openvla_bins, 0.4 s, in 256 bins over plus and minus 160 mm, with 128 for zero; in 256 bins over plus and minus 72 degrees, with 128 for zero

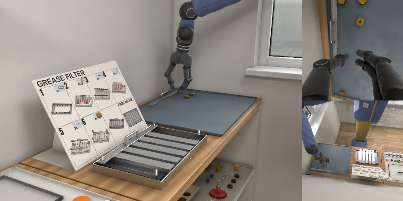R 124 -70 1667, -13 93 35, 86 28 -42, 17, tips 0 -20 177, 15 19 178, -15 19 178. Base. Camera 488, -1 -96 -28

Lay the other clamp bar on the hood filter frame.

127 108 200 129 128 130 29 128 128 128 128 128 128 128 128 128 128 128 128
